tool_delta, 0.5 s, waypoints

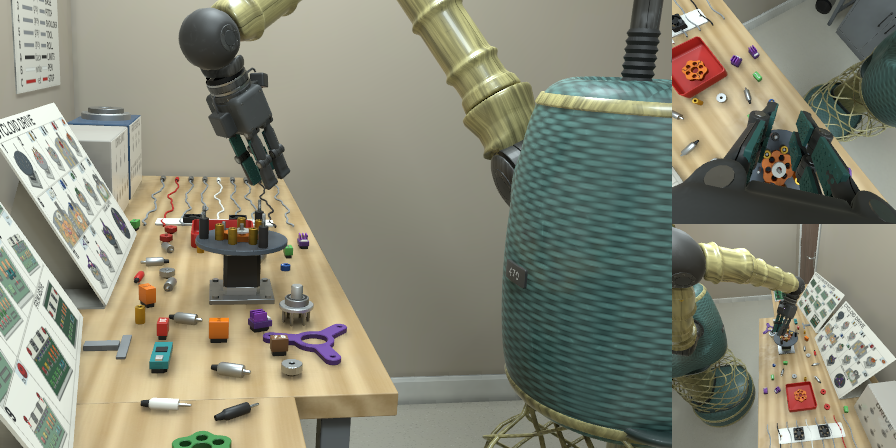R -104 182 1118, 34 87 37, 72 1 -69, 28. Camera 375, 1 23 97, 100 -5 0

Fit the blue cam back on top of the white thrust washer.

R541479585461489576500
